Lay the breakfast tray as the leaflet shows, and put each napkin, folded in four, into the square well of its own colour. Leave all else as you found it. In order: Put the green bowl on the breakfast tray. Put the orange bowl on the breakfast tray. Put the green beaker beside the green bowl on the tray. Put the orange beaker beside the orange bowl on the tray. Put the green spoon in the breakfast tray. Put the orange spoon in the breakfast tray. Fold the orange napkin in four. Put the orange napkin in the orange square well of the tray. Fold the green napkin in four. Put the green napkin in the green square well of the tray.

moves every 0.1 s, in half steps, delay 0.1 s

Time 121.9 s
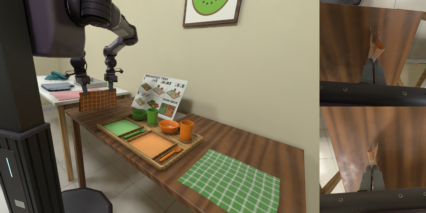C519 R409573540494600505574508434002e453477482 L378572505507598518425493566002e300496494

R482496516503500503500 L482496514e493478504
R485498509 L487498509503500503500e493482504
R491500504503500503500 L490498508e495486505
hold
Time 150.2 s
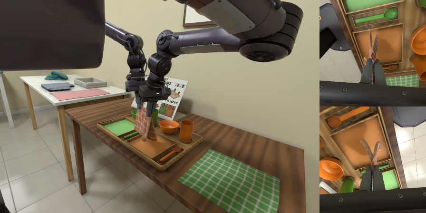C519 R495562401487597521416501446003e555487334 L483562419514597479584499555003e406460438

R523500514505490495500 L520500511505490495500
R527500517505488495500 L523500514505488495500
R533500518506488493500 L525502514506486493500
R534500521508488494500 L527502515506486491500
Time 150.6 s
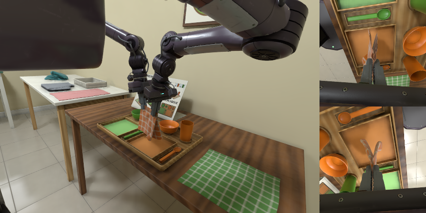C519 R500562405489597523421505439003e556485333 L488562422519597485579494561003e407462438

R534502521508488494500 L525502516508488492500
R532504520506488491500 L522504518508488492500
R530506522509490490500 L522506518509488490500
R530508522511490490500 L522508520511490490500
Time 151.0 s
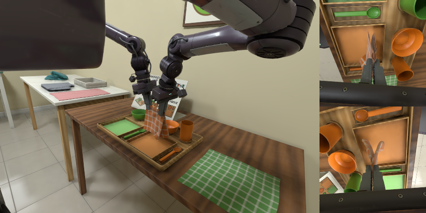C519 R507563409491596527426512433003e557485332 L493563425526596491573487567003e408463438

R528512521511492488500 L522510520511492488500
R527514523512492486500 L520512517511492488500
R523514522512494486500 L517512514511492488500
R520512519511496488500 L513512514511494488500e504506499
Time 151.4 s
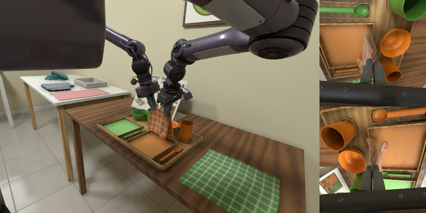C519 R515566415498594535433525430003e557486330 L500566430535594501565474571003e409467438

R515510514511496490500e500500498 L510508511510496492500e506506499
R512506509508496494500 L509504506508498494500e504508499
R507502506505498495500 L505504503
hold
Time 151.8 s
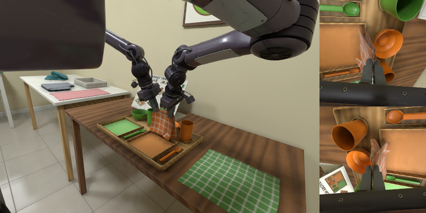C519 R518569419503591541437534430003e557486329 L502568432540591508562466571003e409468437

R498498500
hold
hold
hold
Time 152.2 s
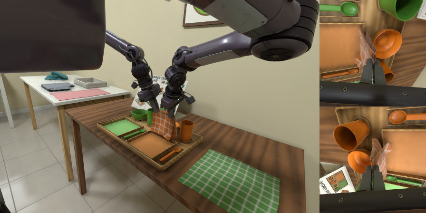C519 R519569419504591541437535430003e557486329 L502568433540591508562466571003e409468437

hold
hold
hold
hold
